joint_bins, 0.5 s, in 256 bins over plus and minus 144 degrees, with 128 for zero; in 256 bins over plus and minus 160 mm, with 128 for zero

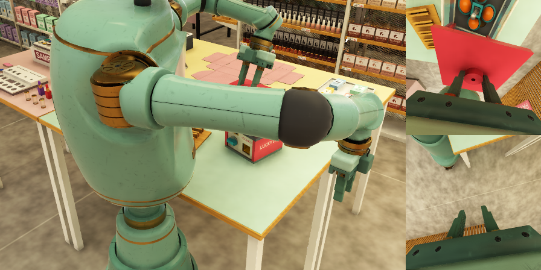R joints 99 24 -114 85 -106 81 -108, 508 -131 222, 0 0 -100, 61 80 0, 37. L joints 86 80 -88 125 141 -102 -56, 295 297 290, -27 -30 -91, 75 -66 0, 39. Torso joints 415. Base. Camera 224 -896 831, -5 85 -52, 100 6 0

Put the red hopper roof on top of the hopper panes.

128 128 128 128 128 128 128 85 128 128 128 128 128 128 128 1 128 143 118 128
